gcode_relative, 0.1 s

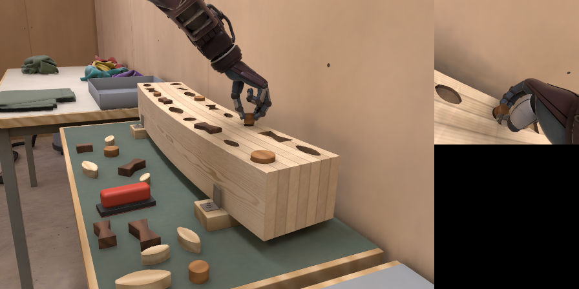R 468 -420 931, 1 0 -100, 78 -62 1, 14, tips 12 26 104, 21 53 105, 5 53 105, -8 35 48, -18 34 44. Base. Camera -178 -921 1126, 70 64 -31, 68 -73 1

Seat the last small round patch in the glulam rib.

G91 G1 X-0.6 Y0.3 Z-2.2 A-0.1 B-0.2 C-0.1 S0.1
